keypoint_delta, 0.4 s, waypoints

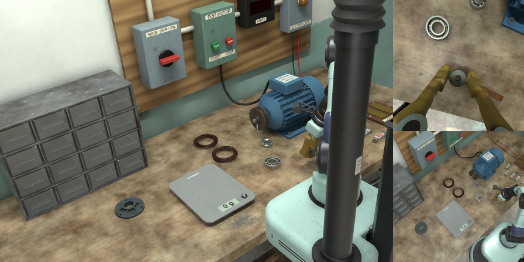R 262 691 1018, -23 93 27, 77 0 64, 30. Camera 758, -5 50 86, 99 11 0

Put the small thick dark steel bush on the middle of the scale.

R358488478513499500459499469
